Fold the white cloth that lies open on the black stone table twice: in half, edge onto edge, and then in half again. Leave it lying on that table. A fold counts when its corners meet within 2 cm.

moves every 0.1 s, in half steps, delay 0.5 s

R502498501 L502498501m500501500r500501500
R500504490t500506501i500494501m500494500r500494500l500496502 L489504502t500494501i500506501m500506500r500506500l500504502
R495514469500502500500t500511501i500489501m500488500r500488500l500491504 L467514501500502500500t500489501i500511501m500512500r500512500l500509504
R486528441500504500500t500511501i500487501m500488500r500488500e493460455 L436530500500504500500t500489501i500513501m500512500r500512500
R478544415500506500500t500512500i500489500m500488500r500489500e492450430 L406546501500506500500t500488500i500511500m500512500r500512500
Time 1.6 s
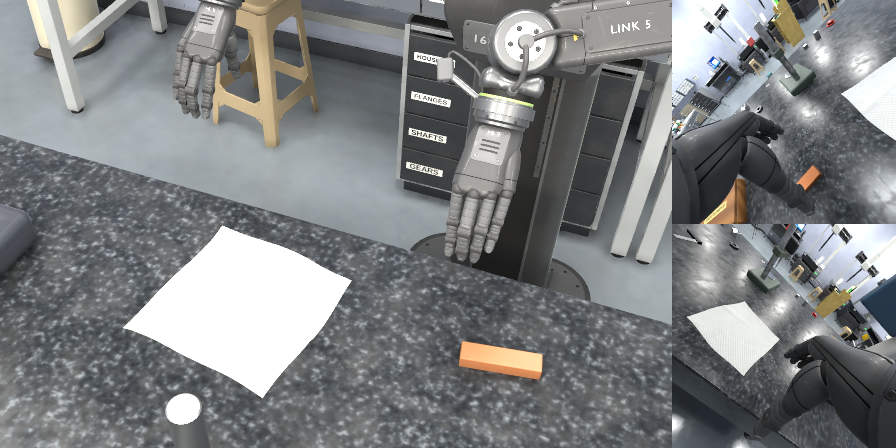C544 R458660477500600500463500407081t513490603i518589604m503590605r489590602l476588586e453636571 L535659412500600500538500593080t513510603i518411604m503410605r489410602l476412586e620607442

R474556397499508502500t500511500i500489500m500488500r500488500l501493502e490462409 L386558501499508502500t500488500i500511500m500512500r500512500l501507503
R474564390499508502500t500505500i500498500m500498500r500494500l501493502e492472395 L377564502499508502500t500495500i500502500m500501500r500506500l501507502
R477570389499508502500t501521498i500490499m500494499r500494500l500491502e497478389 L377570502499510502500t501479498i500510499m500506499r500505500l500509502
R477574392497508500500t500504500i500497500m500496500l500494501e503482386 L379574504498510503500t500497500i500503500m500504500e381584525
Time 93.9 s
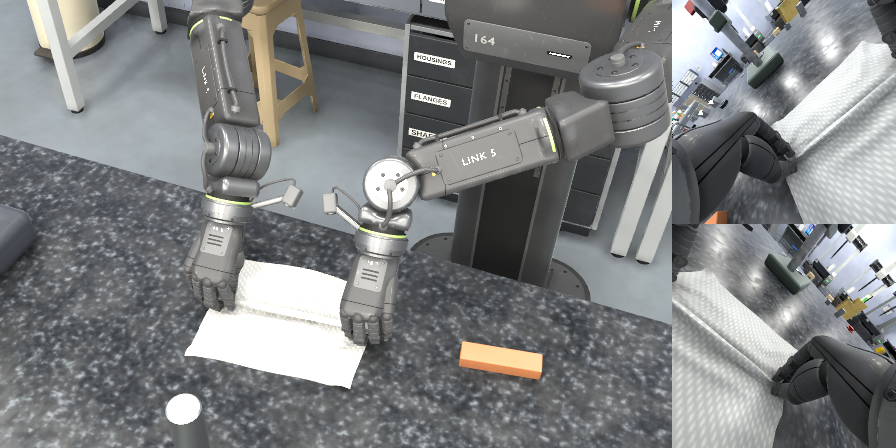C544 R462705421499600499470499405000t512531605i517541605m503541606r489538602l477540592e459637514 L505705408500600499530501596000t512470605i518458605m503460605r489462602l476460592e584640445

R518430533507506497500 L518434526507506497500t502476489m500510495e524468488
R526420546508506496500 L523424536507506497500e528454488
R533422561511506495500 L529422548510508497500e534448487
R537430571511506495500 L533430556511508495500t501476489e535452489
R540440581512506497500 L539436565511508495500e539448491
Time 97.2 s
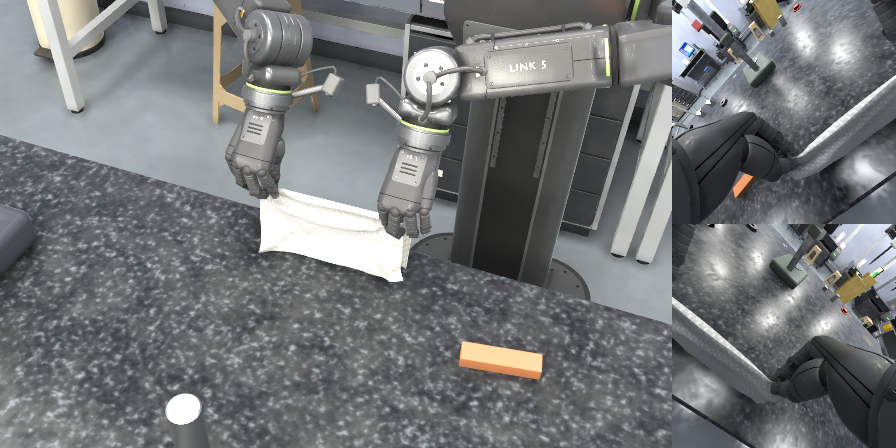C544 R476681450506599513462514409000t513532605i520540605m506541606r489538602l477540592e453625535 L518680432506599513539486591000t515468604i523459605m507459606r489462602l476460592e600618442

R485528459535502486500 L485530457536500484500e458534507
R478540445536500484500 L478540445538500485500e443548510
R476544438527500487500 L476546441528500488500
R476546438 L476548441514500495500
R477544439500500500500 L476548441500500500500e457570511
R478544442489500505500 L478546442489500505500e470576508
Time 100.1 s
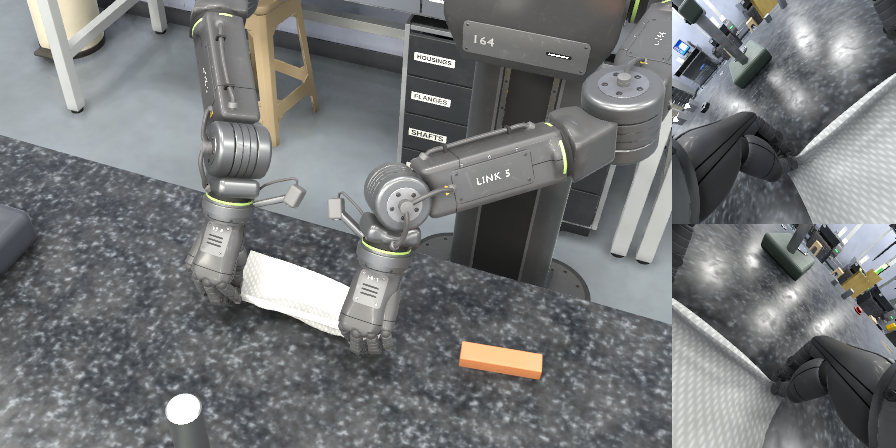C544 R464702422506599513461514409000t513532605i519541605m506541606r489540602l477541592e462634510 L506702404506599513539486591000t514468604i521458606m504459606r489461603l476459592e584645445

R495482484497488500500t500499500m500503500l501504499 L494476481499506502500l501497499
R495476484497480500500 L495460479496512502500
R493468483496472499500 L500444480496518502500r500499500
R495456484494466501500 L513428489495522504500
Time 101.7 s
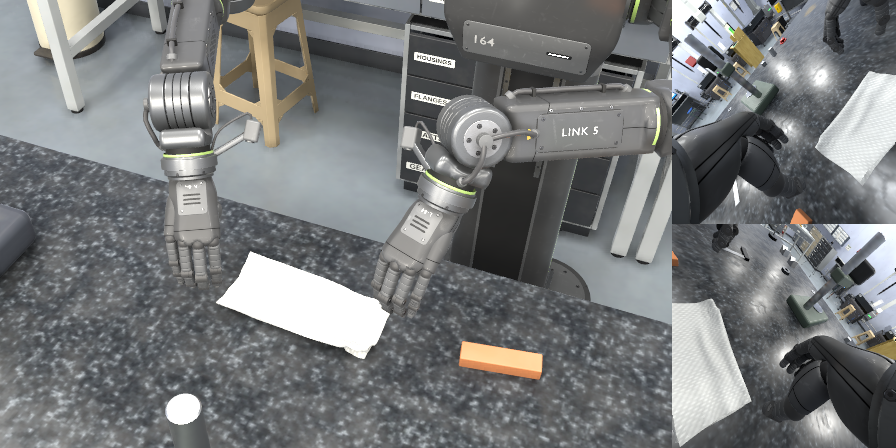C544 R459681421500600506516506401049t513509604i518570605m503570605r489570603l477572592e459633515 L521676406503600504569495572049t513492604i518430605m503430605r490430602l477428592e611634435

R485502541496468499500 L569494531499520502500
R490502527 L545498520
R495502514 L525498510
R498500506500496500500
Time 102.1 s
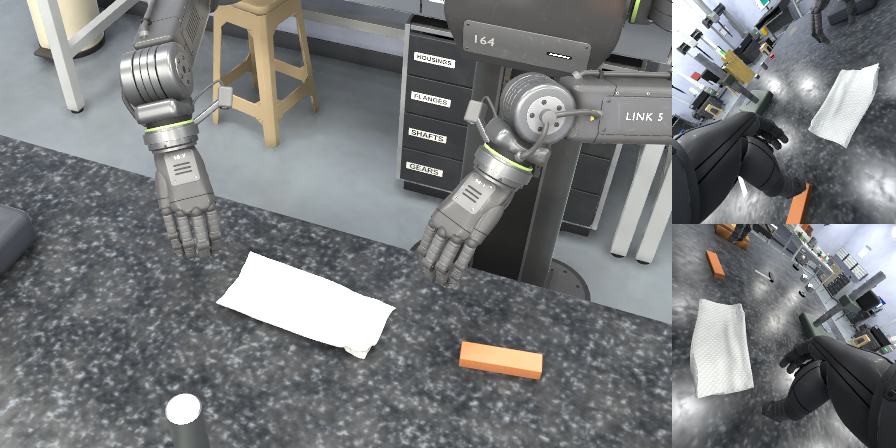C544 R456678429499600502540502408049t513509604i518570605m503570605r489570603l477572592e456635522 L536672413501600501580499560049t513492604i518430605m503430605r490430602l477428592e629633434

L505500504500502500500
hold
hold
hold
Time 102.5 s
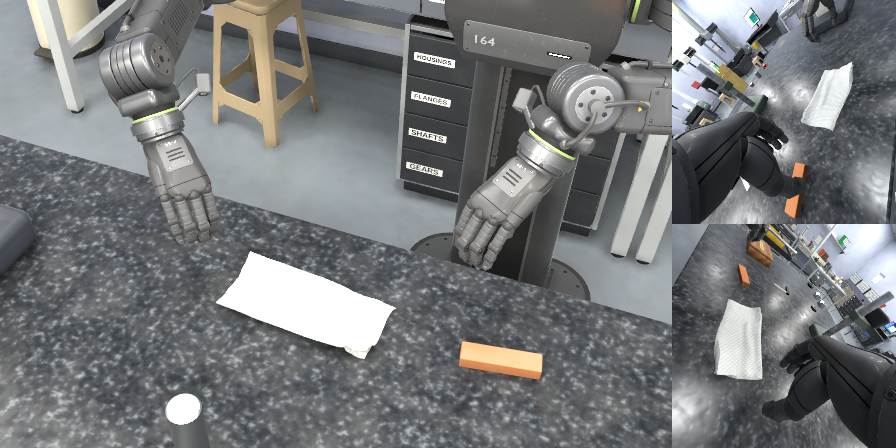C544 R454679434500600500552500415049t513509604i518570605m503570605r489570603l477572592e454637525 L544671416500600500584500553049t513492604i518430605m503430605r490430602l477428592e639633435

R522504494500492500500
R545512486500484500500
R573524474500472500500
R596532466500462500500
R607540462500456500500
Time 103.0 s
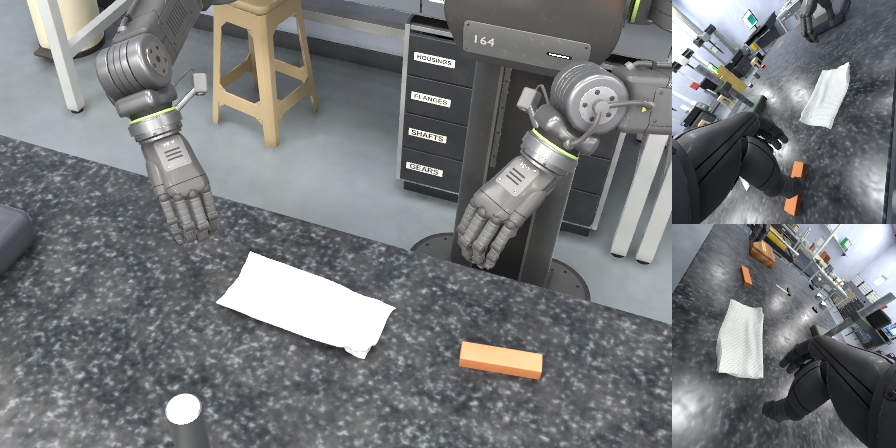C544 R453679434500600500553500415049t513509604i518570605m503570605r489570603l477572592e454637525 L544671417500600500585500553049t513492604i518430605m503430605r490430602l477428592e639633435

R613544461500454500500e532522429
R613548461498454499500e537522428
R609554463498456499500e542528425 L502498501
R595558468500458497500e546532427
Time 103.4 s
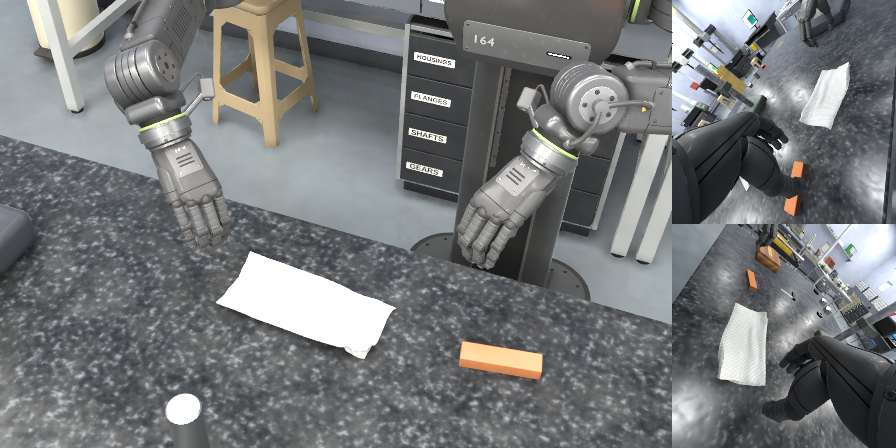C544 R460681432500600500561500421049t513509604i518570605m503570605r489570603l477572592e456639521 L544671417500600500585500553049t513492604i518430605m503430605r490430602l477428592e639633435

R578558475500462500500
R555552483500470500500
R534546490500478500500
R518530496
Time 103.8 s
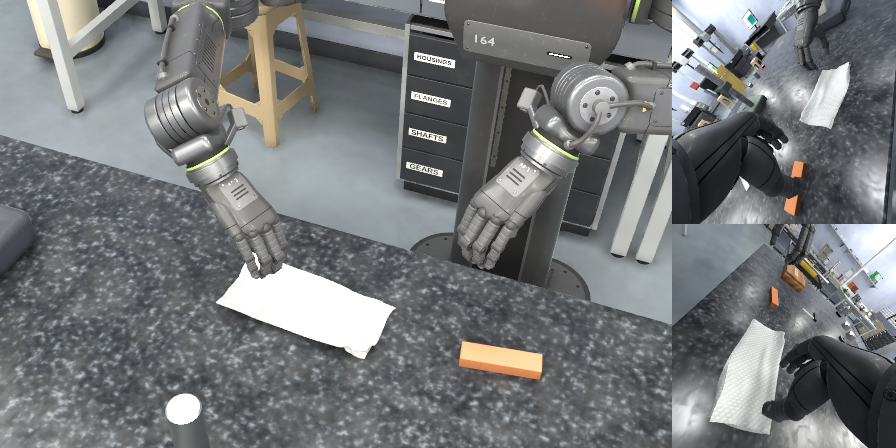C544 R477688425500600500579500438049t513509604i518570605m503570605r489570603l477572592e461642510 L544671416500600500585500553049t513492604i518430605m503430605r490430602l477428592e639633435

hold
hold
hold
hold
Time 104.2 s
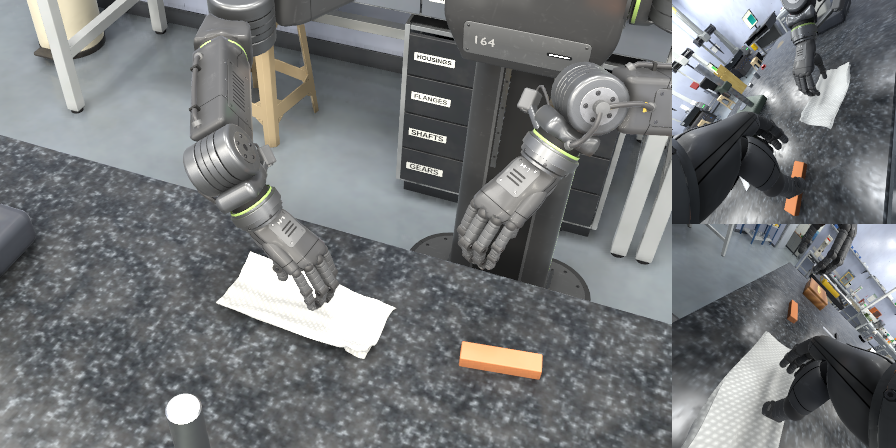C544 R489697421500600500589500455049t513509604i518570605m503570605r489570603l477572592e467647502 L544671416500600500585500553049t513492604i518430605m503430605r490430602l477428592e639633435

hold
hold
hold
R499498504
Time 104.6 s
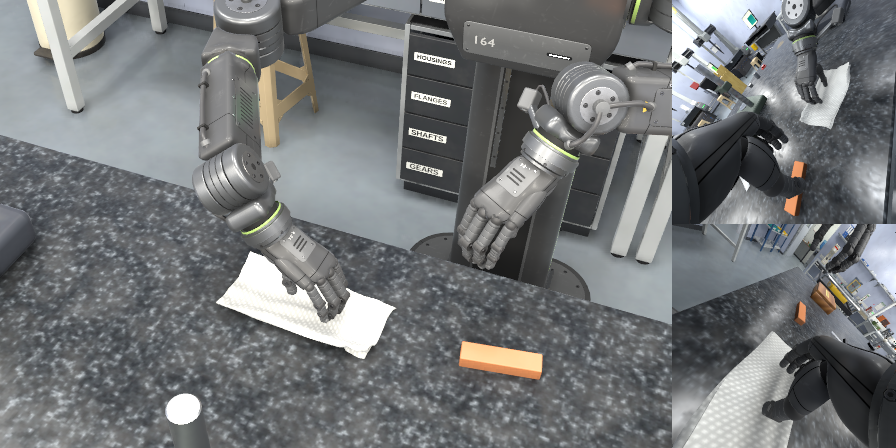C544 R491701420501600500591499459049t513509604i518570605m503570605r489570603l477572592e468648501 L544671416500600500585500553049t513492604i518430605m503430605r490430602l477428592e639633435

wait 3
R502500501
hold
R502500501500498500500t500499500i500502500m500502500r500502500l500502500
R500504503
R500510503i500501500
R500514503t500499500
R502514501
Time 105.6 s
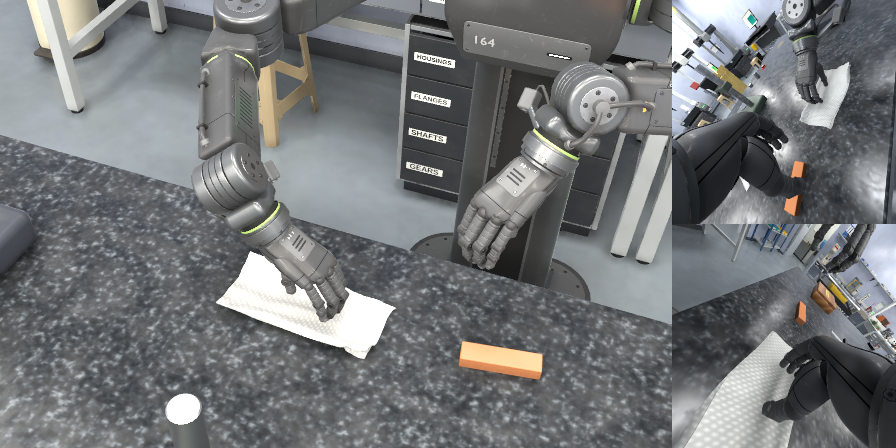C544 R490701420501600500591499459049t513509604i518570605m503570605r489570603l477572592e468648501 L544671416500600500585500553049t513492604i518430605m503430605r490430602l477428592e639633435

R503512502
R503510502
R503508502
R502506501
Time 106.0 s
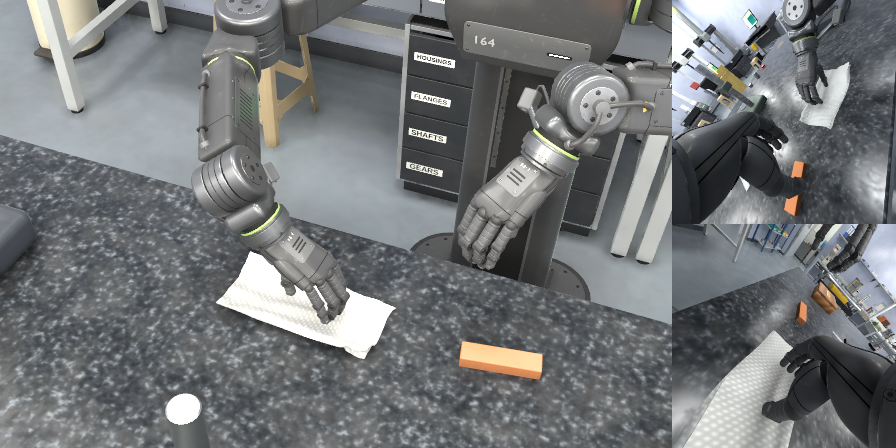C544 R490702420501600500591499459051t513508605i518572605m503572605r489571603l476574592e468649501 L544671416500600500585500553049t513492604i518430605m503430605r490430602l477428592e639633435

R500506503
R500506503
R500508503
hold
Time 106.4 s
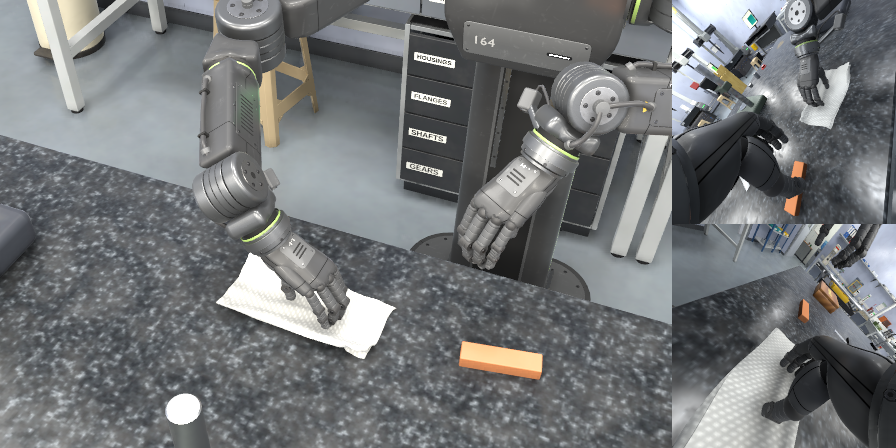C544 R491704420501600500591499459052t513507605i518571605m503572605r489571603l476574592e469650501 L544671416500600500585500553049t513492604i518430605m503430605r490430602l477428592e639633435

hold
hold
Rm500500501
hold
